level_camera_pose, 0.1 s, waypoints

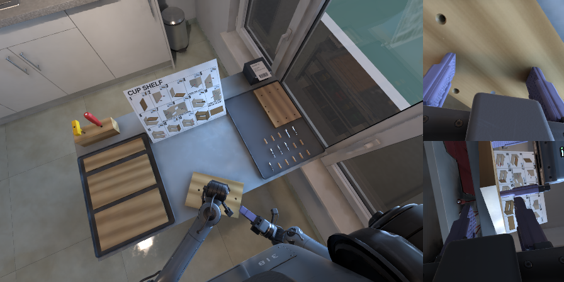R 138 895 -24, -81 0 59, 0 -100 0, 51. L 17 874 43, 0 100 0, 91 0 40, 94. Base. Camera 902, 0 94 33, 100 0 0
R534724244419500559500400500051 L504718261500600500591500540094 B500500500

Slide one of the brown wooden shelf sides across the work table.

R535724244419501559500400501051 L505720260500600500592500540094 B500500501
